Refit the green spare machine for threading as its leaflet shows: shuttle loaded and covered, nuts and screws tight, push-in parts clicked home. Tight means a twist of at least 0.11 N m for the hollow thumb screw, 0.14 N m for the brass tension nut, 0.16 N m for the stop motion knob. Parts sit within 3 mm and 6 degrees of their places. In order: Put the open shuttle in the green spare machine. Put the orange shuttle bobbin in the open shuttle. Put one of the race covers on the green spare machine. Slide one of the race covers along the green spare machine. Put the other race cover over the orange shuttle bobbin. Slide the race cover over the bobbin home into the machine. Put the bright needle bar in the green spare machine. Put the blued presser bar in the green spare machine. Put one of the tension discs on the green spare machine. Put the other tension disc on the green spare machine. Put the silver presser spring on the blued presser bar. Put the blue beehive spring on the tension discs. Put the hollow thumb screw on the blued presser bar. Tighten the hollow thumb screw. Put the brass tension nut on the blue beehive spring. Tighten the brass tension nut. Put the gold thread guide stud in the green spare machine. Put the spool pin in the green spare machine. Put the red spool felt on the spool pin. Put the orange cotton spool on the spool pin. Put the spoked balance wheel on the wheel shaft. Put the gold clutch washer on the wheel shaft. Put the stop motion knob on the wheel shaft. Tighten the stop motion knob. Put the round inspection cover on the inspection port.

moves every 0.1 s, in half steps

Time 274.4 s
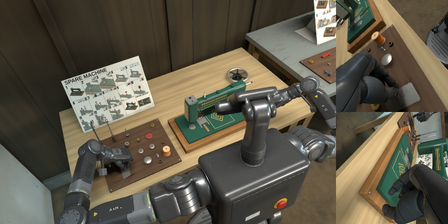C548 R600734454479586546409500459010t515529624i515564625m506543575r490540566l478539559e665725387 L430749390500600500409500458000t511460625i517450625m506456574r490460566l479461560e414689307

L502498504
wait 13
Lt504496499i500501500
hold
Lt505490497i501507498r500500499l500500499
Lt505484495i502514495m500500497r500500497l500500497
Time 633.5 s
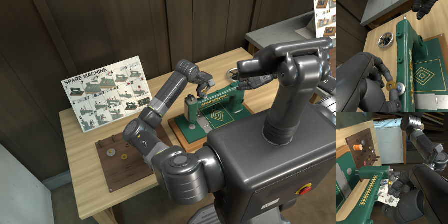C548 R562690449446568549422481440010t515529624i515564625m506543575r490540566l478539559e664677396 L523701454501600500435500424006t518469607i518439608m507456570r490459563l478460556e457677380

Li503508497
Lt496491497i503508497
Lt497490497i504509497
Lt497490497
Li501509497
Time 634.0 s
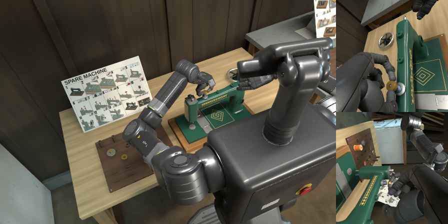C548 R562690449446568549422481440010t515529624i515564625m506543575r490540566l478539559e664677396 L523701453501600500435501424004t511468607i524441609m507456570r490459563l478460556e457677380

Lt497498499i502502499
Lt496500500i503499500
Lt496502500i503496500
Lt499502500i501496500
Lt504503500i496495500
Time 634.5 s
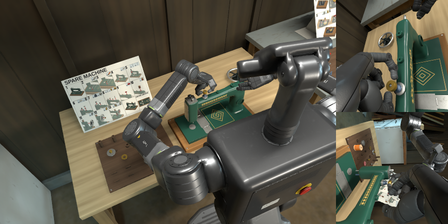C548 R562691449446568549422481440010t515529624i515564625m506543575r490540566l478539559e664677396 L523701454501600500435500424004t505467607i529440608m507456570r490459563l478460556e457677380

Lt510503500i491495500
Lt512503500i489496500
Lt510501499i493499499
Lt505497499i497504499
Lt501493498i500509498
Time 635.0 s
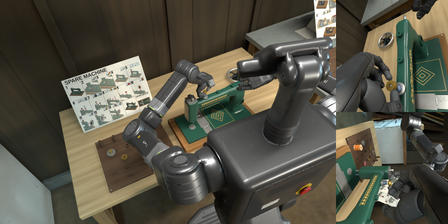C548 R562690449446568549422481440010t515529624i515564625m506543575r490540566l478539559e664677396 L523701454501600500435500424010t519471607i518435608m507456570r490459563l478460556e457677380

Lt500491498i501510498
Lt498493498
hold
Lt497493497i502507497
Lt497492497i503508497
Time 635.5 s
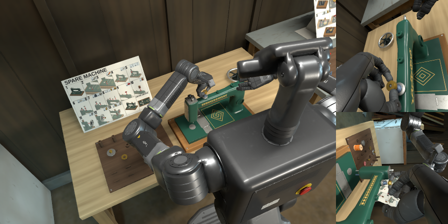C548 R562690449446568549422481440010t515529624i515564625m506543575r490540566l478539559e664677396 L523701454501600500435500424006t516469607i519439608m507456570r490459563l478460556e457677380

Lt497491497i504508497
Lt497491497i504509497
Lt497490497
Lt498490497i501509497
Lt500490497
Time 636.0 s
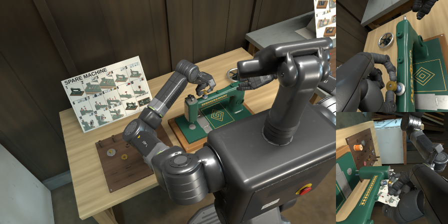C548 R562690449446568549422481440010t515529624i515564625m506543575r490540566l478539559e664677396 L523701453501600500435501424002t509467607i526442609m507456570r490459563l478460556e457677380

Lt497499499i503500499
Lt496502499i503497499
Li502496500
Lt502503500i499495500
Lt508504500i493494500
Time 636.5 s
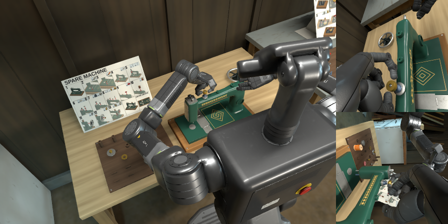C548 R562691449446568549422481440010t515529624i515564625m506543575r490540566l478539559e664677396 L523701454501600500435500424006t506469607i528438608m507456570r490459563l478460556e457677380

Lt513504500i489495500
Lt511502500i490498500
Lt507498500i495502500
Lt502494499i499507499
Lt500491498i501510498
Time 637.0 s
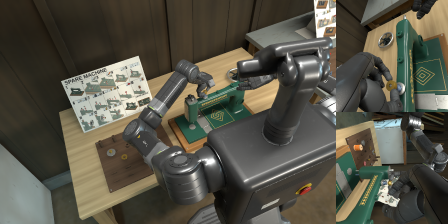C548 R562690449446568549422481440010t515529624i515564625m506543575r490540566l478539559e664677396 L523701454501600500435500424007t519469607i518438608m507456570r490459563l478460556e457677380

Lt498492498i501509498
Li501507497
Lt498493497i502507497
Lt497492497i503508497
Lt497492497i504508497
Lt496491497
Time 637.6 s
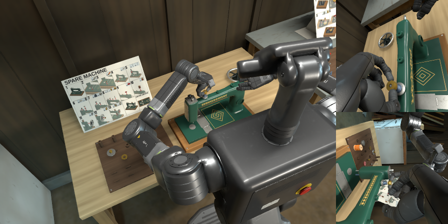C548 R562690449446568549422481440010t515529624i515564625m506543575r490540566l478539559e664677396 L523701454501600500435501424006t515468607i521439609m507456570r490459563l478460556e457677380

Lt497490497i503509496
Lt498490497
Li501509496
Lt498498499i502502499
Lt497501500i503499500
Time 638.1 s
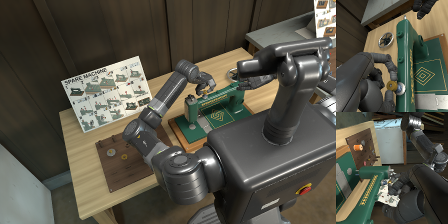C548 R562691449446568549422481440010t515529624i515564625m506543575r490540566l478539559e664677396 L523701454501600500435500424001t508466607i528442608m507456570r490459563l478460556e457677380

Lt497503500i503496500
Lt500503500i500495500
Lt506503500i495494500
Lt511503500i490495500
Lt512503499i489497500
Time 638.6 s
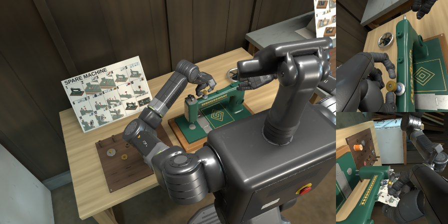C548 R562691449446568549422481440010t515529624i515564625m506543575r490540566l478539559e664677396 L523701454501600500435500424008t509470607i526436608m507456570r490459563l478460556e457677380

Lt508500499i493501500
Lt504496499i498505499
Lt501492499i501509498
Lt500491498i501509497
Lt498493498
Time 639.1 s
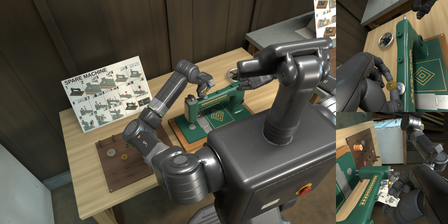C548 R562690449446568549422481440010t515529624i515564625m506543575r490540566l478539559e664677396 L523701454501600500435500424007t519469607i518439608m507456570r490459563l478460556e457677380

Li502507497
Lt497493497
Lt496492497i503508497
Lt496491497i503508497
Lt496491497i503509497
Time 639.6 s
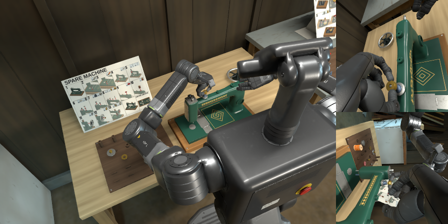C548 R562690449446568549422481440010t515529624i515564625m506543575r490540566l478539559e664677396 L523701453501600500435500424005t514468607i521439608m507456570r490459563l478460556e457677380

Lt498490497i503509497
Lt499490497
hold
Lt497500499i503499499
Lt496502500i503497500
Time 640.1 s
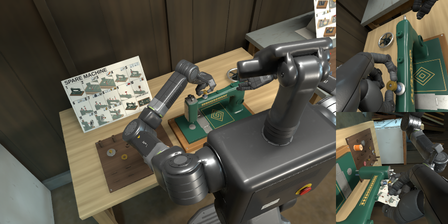C548 R562690449446568549422481440010t515529624i515564625m506543575r490540566l478539559e664677396 L523701453501600500435500424002t508466607i527442608m507456570r490459563l478460556e457677380

Lt497503500i502496500
Lt503503500i498495500
Lt509504500i492495500
Lt513503500i489496500
Lt510501499
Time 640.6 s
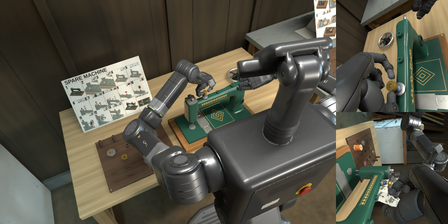C548 R562691449446568549422481440010t515529624i515564625m506543575r490540566l478539559e664677396 L523701454501600500435500424010t514471607i522435608m507456570r490459563l478460556e457677380

Lt506498499i496503499
Lt502494498i500508498
Lt500491498i501510498
Lt498492498i501508498
hold
Lt497493497i502507497
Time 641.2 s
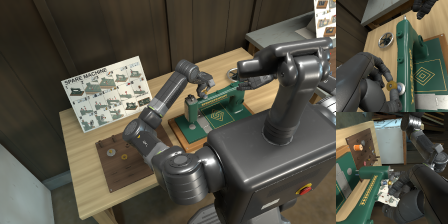C548 R562690449446568549422481440010t515529624i515564625m506543575r490540566l478539559e664677396 L523701454501600500435500424006t518469607i518439608m507456570r490459563l478460556e457677380

Lt497492497i503508497
Lt496492497i503508497
Lt496491497i503509497
Lt497490497i502509497
Lt498490497i502509496
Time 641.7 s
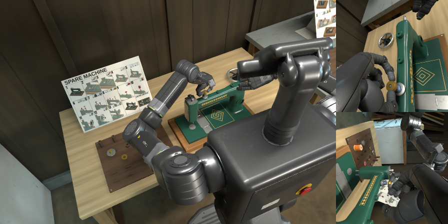C548 R562690449446568549422481440010t515529624i515564625m506543575r490540566l478539559e664677396 L523701453501600500435501424005t512468607i523440609m507456570r490459563l478460556e457677380

Lt500490497
Lt498498499i503501499
Lt496502500i503497500
Li503496500
Lt501503500i500495500
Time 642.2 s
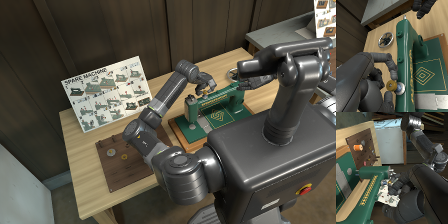C548 R562690449446568549422481440010t515529624i515564625m506543575r490540566l478539559e664677396 L523701453501600500435500424003t506467607i529441608m507456570r490459563l478460556e457677380

Lt507503499i494495500
Lt512503499i489495500
Lt512503500i490497500
Lt507500500i494501500
Lt503496499i498506499
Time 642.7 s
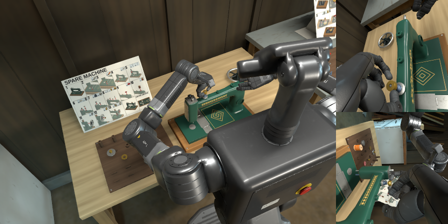C548 R562690449446568549422481440010t515529624i515564625m506543575r490540566l478539559e664677396 L523701454501600500435500424011t518472607i519434608m507456570r490459563l478460556e457677380

Lt501492498i501510498
Lt498492498i501509497
Lt498493498
Li502507497
Lt498492497
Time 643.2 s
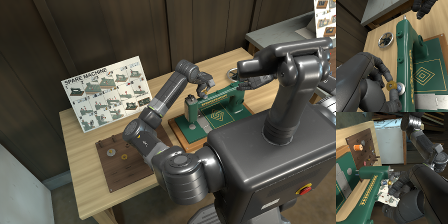C548 R562690449446568549422481440010t515529624i515564625m506543575r490540566l478539559e664677396 L523701454501600500435500424006t517469607i518439608m507456570r490459563l478460556e457677380

Lt496492497i503508497
Lt496491497i503508497
Lt496491497i503509497
Lt498490497i503509497
Lt499490497i501509496
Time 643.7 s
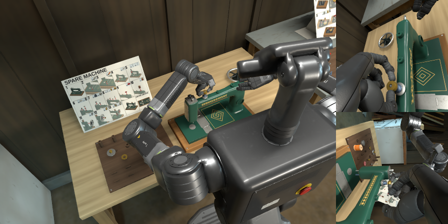C548 R562690449446568549422481440010t515529624i515564625m506543575r490540566l478539559e664677396 L523701454501600500435501424004t510467607i525440609m507456570r490459563l478460556e457677380

Lt497498500i502502500
Lt497500500i503499500
Lt496502500i503497500
Lt499502499i502496499
Lt504503499i496495499
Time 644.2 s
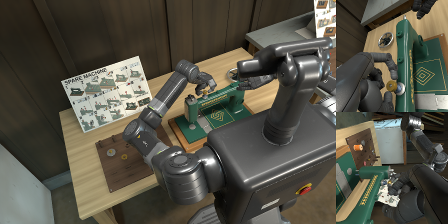C548 R562691449446568549422481440010t515529624i515564625m506543575r490540566l478539559e664677396 L523701454501600500435500424005t505468607i529439608m507456570r490459563l478460556e457677380

Lt510504500i491495500
Lt513503500i489496500
Lt510501500i493499500
Lt505497499i497504499
Lt501493498i500509498
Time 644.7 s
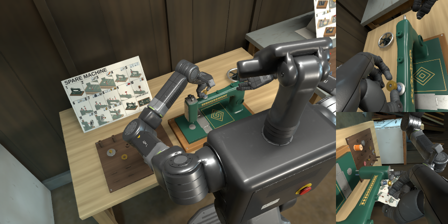C548 R562690449446568549422481440010t515529624i515564625m506543575r490540566l478539559e664677396 L523701454501600500435500424011t519471607i518435608m507456570r490459563l478460556e457677380

Lt500491498i501510498
Lt498493498
Lt498493498
Lt497492497i502507497
Lt496492497i503508497
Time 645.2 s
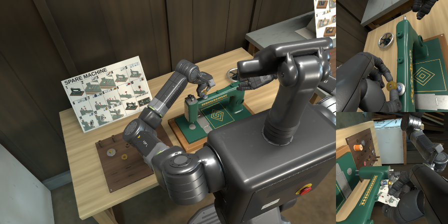C548 R562690449446568549422481440010t515529624i515564625m506543575r490540566l478539559e664677396 L523701453501600500435500424006t518469607i518439608m507456570r490459563l478460556e457677380

Lt496491497i504508497
Lt496491497
Lt497490497i502509497
Li501509497
Lt500490497
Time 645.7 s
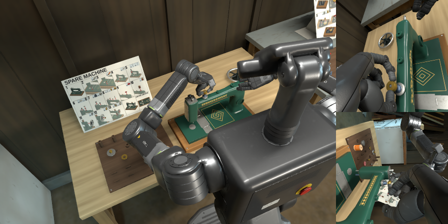C548 R562690449446568549422481440010t515529624i515564625m506543575r490540566l478539559e664677396 L523701453501600500435501424004t510467608i525441608m507456570r490459563l478460556e457677380

Lt497499499i503500499
Lt496502499i503497499
hold
Lt502503499i499495500
L500498498t508503500i493495501
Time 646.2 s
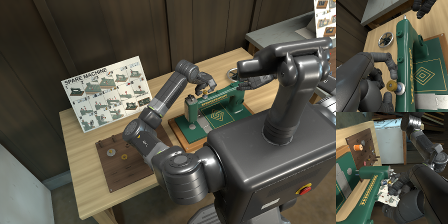C548 R562691449446568549422481440010t515529624i515564625m506543575r490540566l478539559e664677396 L523701454501600500435500424006t505468606i529439608m507456570r490459563l478460556e457677380

Lt512503500i489495500
Lt511502500i491498500
Lt507499499i495502499
Lt503495499i499507499
Lt501492498i501510498
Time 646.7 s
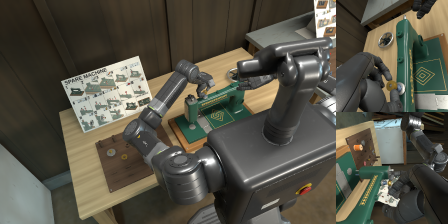C548 R562690449446568549422481440010t515529624i515564625m506543575r490540566l478539559e664677396 L523701454501600500435500424009t519471606i518436608m507456570r490459563l478460556e457677380

Lt498492498
hold
Lt498492498i502507497
Lt498492498i503507497
Lt497492497i504508496
Lt496491497
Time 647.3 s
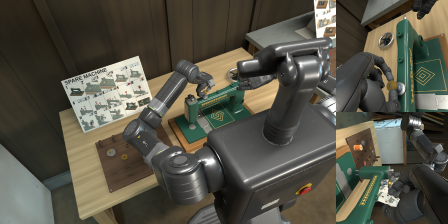C548 R562690449446568549422481440010t515529624i515564625m506543575r490540566l478539559e664677396 L523701454501600500435501424006t516469607i520439609m507456570r490459563l478460556e457677380

Lt497490497i503509497
Lt498490497
Li501509497
Lt498498499i502501499
Lt497501500i503498500
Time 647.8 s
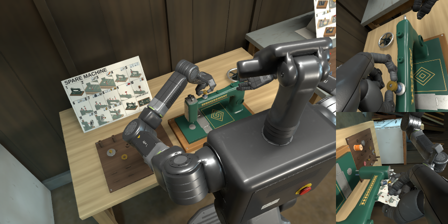C548 R562690449446568549422481440010t515529624i515564625m506543575r490540566l478539559e664677396 L523701454501600500435500424001t508466607i528443608m507456570r490459563l478460556e457677380

Lt497502500i503496500
Lt500503500i500496500
Lt506503500i495495500
Lt511504500i490495500
Lt512503499i489496500
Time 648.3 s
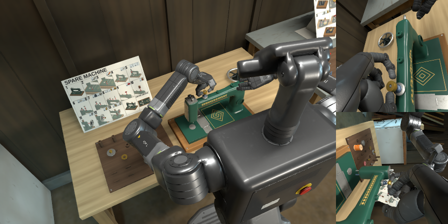C548 R562691449446568549422481440010t515529624i515564625m506543575r490540566l478539559e664677396 L523701454501600500435500424008t509470607i526437608m507456570r490459563l478460556e457677380

Lt508500499i493500500
Lt504496499i498505499
Lt501492499i501510498
Lt500491498i501510497
Lt498493498
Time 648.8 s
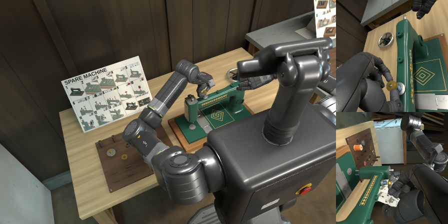C548 R562690449446568549422481440010t515529624i515564625m506543575r490540566l478539559e664677396 L523701454501600500435500424007t519469607i518439608m507456570r490459563l478460556e457677380

Lt498493497i502507497
Lt497492497
Lt497492497i504508497
Lt496491497
Lt497491497i503508497
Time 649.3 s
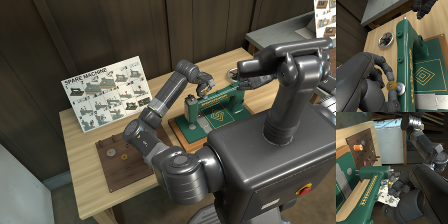C548 R562690449446568549422481440010t515529624i515564625m506543575r490540566l478539559e664677396 L523701454501600500435500424006t515469607i521439608m507456570r490459563l478460556e457677380

Lt497490497i501509497
Lt499490497i501509497
Lt500490497
Lt497499499i503499499
Lt496502499i503496499
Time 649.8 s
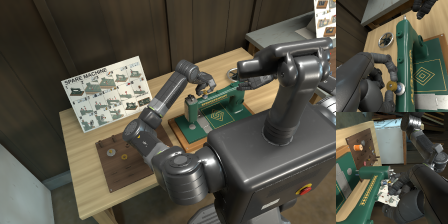C548 R562690449446568549422481440010t515529624i515564625m506543575r490540566l478539559e664677396 L523701453501600500435500424001t507466607i527443608m507456570r490459563l478460556e457677380

Lt498503500
Lt503503500i498495500
Lt509503500i492495500
Lt512503499i488496500
Lt510501499
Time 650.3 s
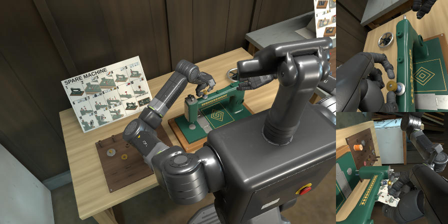C548 R562691449446568549422481440010t515529624i515564625m506543575r490540566l478539559e664677396 L523701454501600500435500424010t513471607i522435608m507456570r490459563l478460556e457677380

Lt506498499i496503499
Lt502494499i500508499
Lt501491498i502510498
Lt498492498i501508498
hold
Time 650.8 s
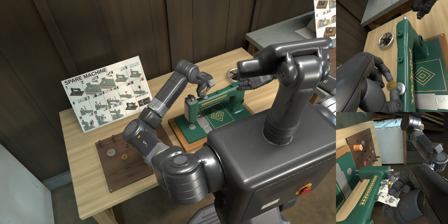C548 R562690449446568549422481440010t515529624i515564625m506543575r490540566l478539559e664677396 L523701454501600500435500424006t518469607i518439608m507456570r490459563l478460556e457677380

Lt497492498i502507497
Lt497492497i503508497
Lt497492497i504508497
Lt497491497
Lt497490497i502509497
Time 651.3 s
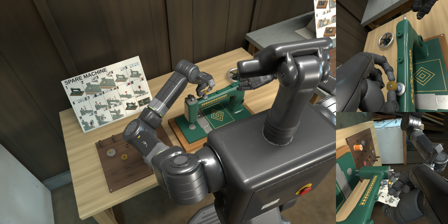C548 R562690449446568549422481440010t515529624i515564625m506543575r490540566l478539559e664677396 L523701453501600500435501424005t512468607i523440608m507456570r490459563l478460556e457677380

Li501509497
Lt500490497
Lt497498499i503501499
Lt496501499i504498499
Li504496499
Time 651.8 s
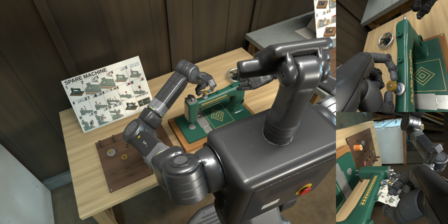C548 R562690449446568549422481440010t515529624i515564625m506543575r490540566l478539559e664677396 L523701454501600500435500424003t506467607i529441608m507456570r490459563l478460556e457677380

Lt501503500i500495500
Lt507503500i494495500
Lt512504500i489495500
Lt512503500i490497500
Lt507499500i494501500
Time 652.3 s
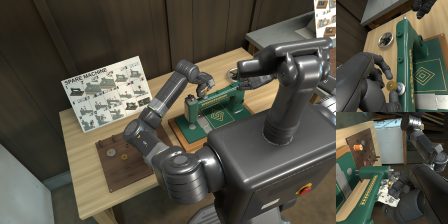C548 R562690449446568549422481440010t515529624i515564625m506543575r490540566l478539559e664677396 L523701454501600500435500424011t518472607i519434608m507456570r490459563l478460556e457677380

Lt503495499i499506499
Lt501491498i501510498
Lt499492498i501509498
Lt498493498
hold
Lt497492497i502507497
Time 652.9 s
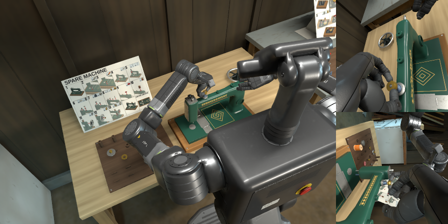C548 R562690449446568549422481440010t515529624i515564625m506543575r490540566l478539559e664677396 L523701454501600500435500424006t517469607i518439608m507456570r490459563l478460556e457677380

Lt497492497i504508497
Lt496491497i504508497
Lt497490497i504509497
Lt498490497
Lt499490497i501509497
